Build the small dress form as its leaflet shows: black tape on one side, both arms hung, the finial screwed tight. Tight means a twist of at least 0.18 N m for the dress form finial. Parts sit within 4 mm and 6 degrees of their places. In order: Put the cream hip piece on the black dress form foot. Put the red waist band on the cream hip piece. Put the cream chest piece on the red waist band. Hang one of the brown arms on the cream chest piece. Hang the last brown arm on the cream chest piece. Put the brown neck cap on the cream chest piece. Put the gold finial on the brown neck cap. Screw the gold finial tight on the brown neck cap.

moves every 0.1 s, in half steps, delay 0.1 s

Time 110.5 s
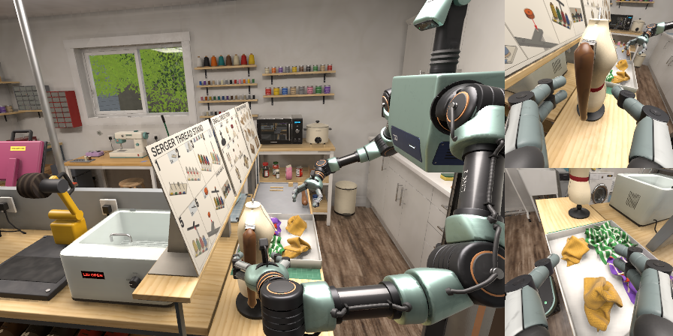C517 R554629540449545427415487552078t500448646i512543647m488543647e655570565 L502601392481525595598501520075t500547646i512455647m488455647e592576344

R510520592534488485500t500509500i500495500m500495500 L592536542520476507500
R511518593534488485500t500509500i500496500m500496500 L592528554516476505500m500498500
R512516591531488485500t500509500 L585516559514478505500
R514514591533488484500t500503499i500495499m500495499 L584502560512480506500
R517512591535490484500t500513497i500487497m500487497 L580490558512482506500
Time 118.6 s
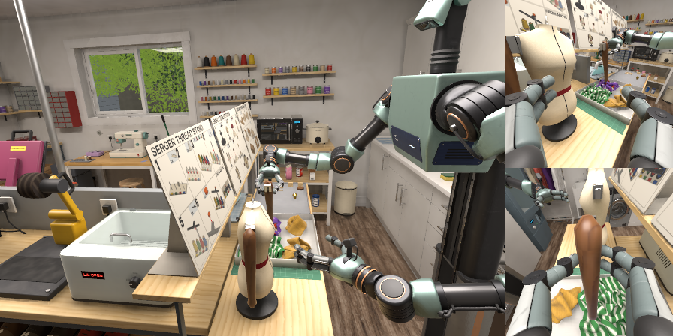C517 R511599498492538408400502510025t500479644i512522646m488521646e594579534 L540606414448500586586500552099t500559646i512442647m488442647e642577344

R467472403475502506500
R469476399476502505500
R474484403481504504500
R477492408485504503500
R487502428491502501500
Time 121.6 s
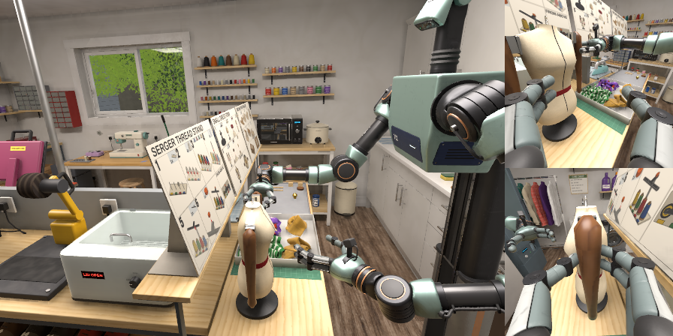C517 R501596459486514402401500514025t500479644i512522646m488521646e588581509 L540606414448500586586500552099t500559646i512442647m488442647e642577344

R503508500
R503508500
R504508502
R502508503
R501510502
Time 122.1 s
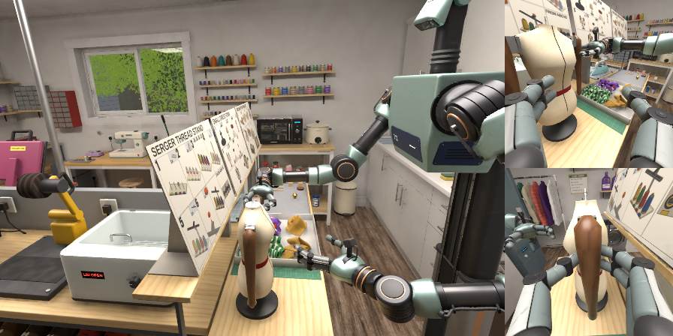C517 R501599459486514402401500514025t500479644i512522646m488521646e588580509 L540606414448500586586500552099t500559646i512442647m488442647e642577344

R503508500
R504508502
R504508502
R504506502
R503504500
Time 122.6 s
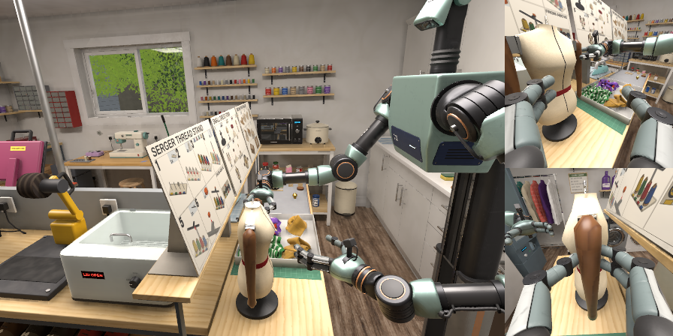C517 R501602459486514402401500514025t500479644i512522646m488521646e587580509 L540606414448500586586500552099t500559646i512442647m488442647e642577344

hold
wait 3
Rt500516494i500485495m500486495
Rt500501500i500499500m500499500
R502500503t500499500i500501500m500501500
Rt500498500i500503500m500503500
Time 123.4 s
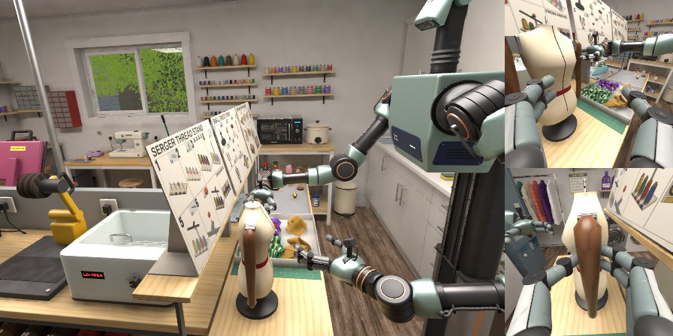C517 R501602459486514402401500514027t500478645i512522646m488522646e587580509 L540606414448500586586500552099t500559646i512442647m488442647e642577344

Rt500497500i500503500m500503500
Rt500492500i500508500m500508500
Rt500485500i500513500m500514500
R503496500m500512500
Rt500492500
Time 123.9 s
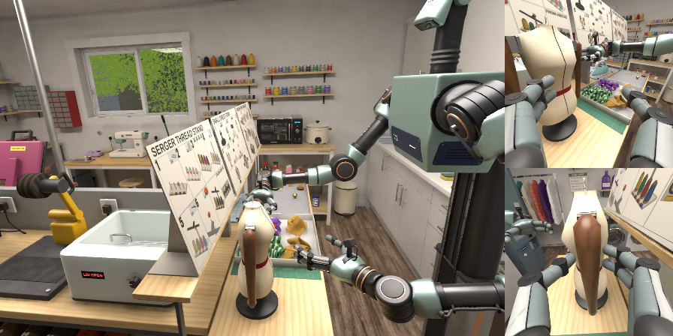C517 R501603459486514402401500514044t500469645i512530647m488530647e587580509 L540606414448500586586500552099t500559646i512442647m488442647e642577344

hold
hold
hold
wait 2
R505496516
R508492539
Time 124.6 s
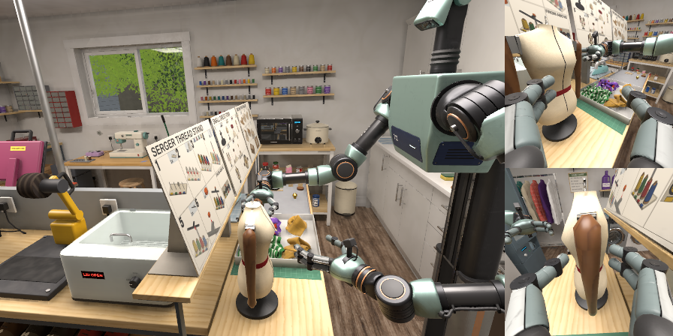C517 R501602459486514402401500514059t500462645i512537646m488537646e587580509 L540606414448500586586500552099t500559646i512442647m488442647e642577344

R514494559503498500500
R517498574506498501500
R524508584512494503500
R532520591522490506500
R535526596529488509500
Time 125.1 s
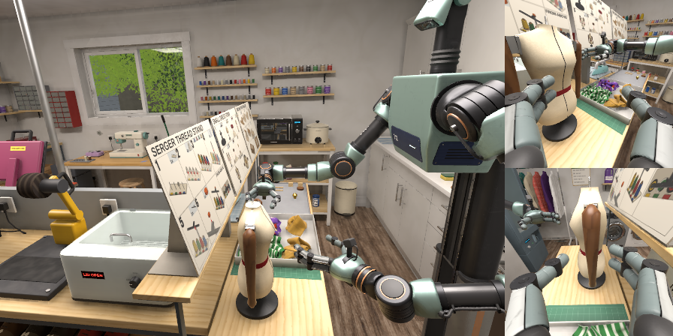C517 R505603478489522403401497511059t500462645i512537646m488538646e589580519 L540606414448500586586500552099t500559646i512442647m488442647e642577344

R536528597531488509500
R538526596533488511500
R538526596533486511500
R538524596533486511500
R536524597533486511500
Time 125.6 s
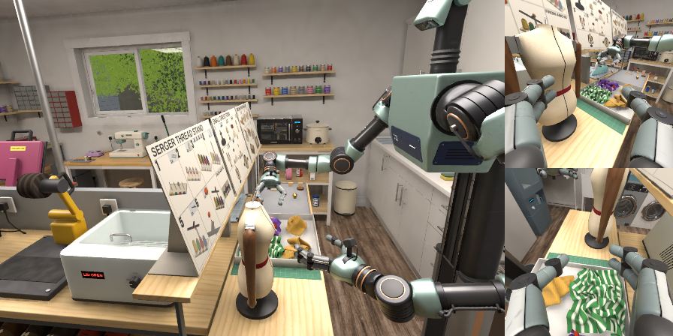C517 R515612505496549413401486496059t500462645i512537646m488538646e593579533 L540606414448500586586500552099t500559646i512442647m488442647e642577344

R538524596533486511500
R538524596534486512500
R539526595534486512500
R539528595531486512500
R538530593531486512500
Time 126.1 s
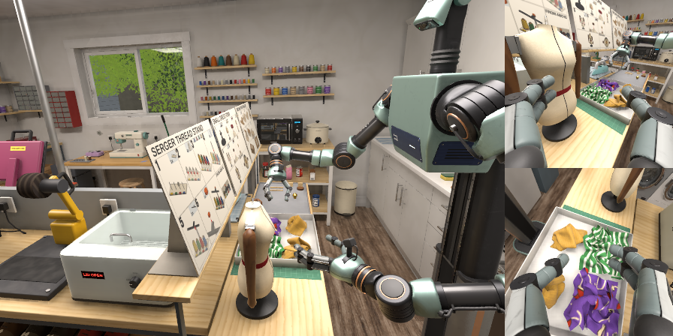C517 R525620532499573432405479478059t500462645i512537646m488538646e600578545 L540606414448500586586500552099t500559646i512442647m488442647e642577344

R539534591533486511500
R540536589534486512500
R540538589534484512500
R541538587533484511500
R542540585533484511500
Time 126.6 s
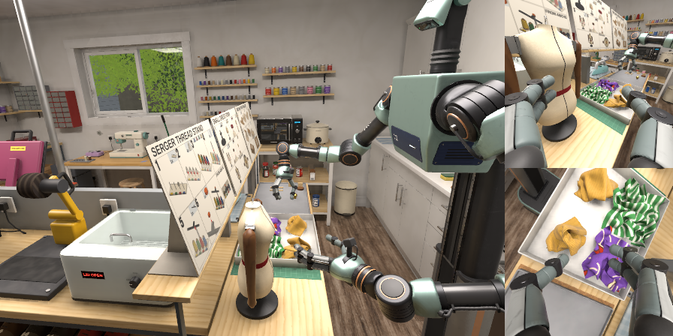C517 R535631558498590457412478458059t500462645i512537646m488538646e610577554 L540606414448500586586500552099t500559646i512442647m488442647e642577344

R544540587533482511500
R544538584531480509500
R539530573526482506500
R529518553520488503500
R519510533514492502500
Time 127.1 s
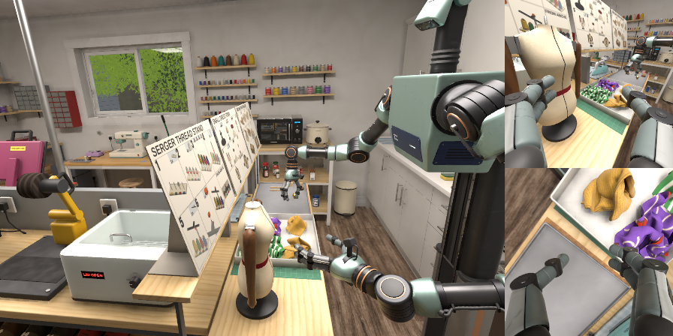C517 R546641581496598482422485439059t500462645i512537646m488538646e620575560 L540606414448500586586500552099t500559646i512442647m488442647e642577344

R509502513
hold
hold
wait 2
R502498496
R501498494
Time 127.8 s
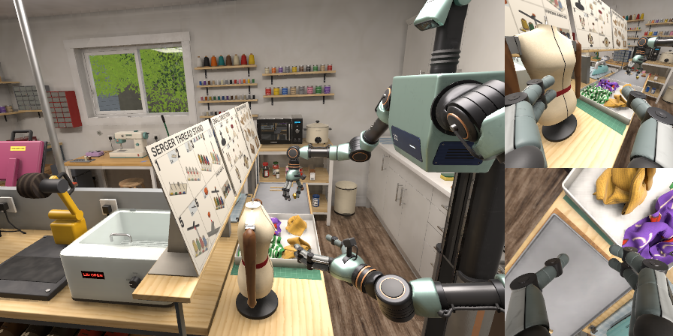C517 R547642584495599486423488437059t500462645i512537646m488538646e623575561 L540606414448500586586500552099t500559646i512442647m488442647e642577344

hold
hold
R502498499
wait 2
B499494500
B498484501
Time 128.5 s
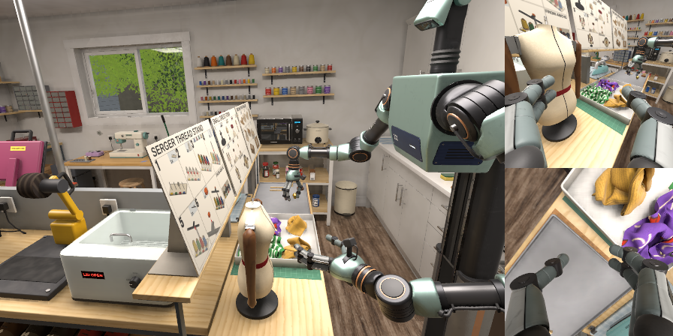C517 R547642583495599486423488437059t500462645i512537646m488538646e623575561 L540606414448500586586500552099t500559646i512442647m488442647e642577344

B497473501
B496464501
B495455501
B494445502
B493441502
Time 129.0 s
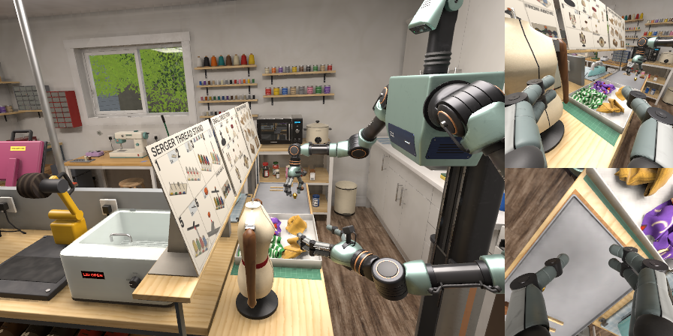C517 R551642601495599486424488437059t500462645i512537646m488538646e627575576 L545606432448500585585500552099t500559646i512442647m488442647e646577360

B493437502
B493434502
B492434502
B492438502
B493440502
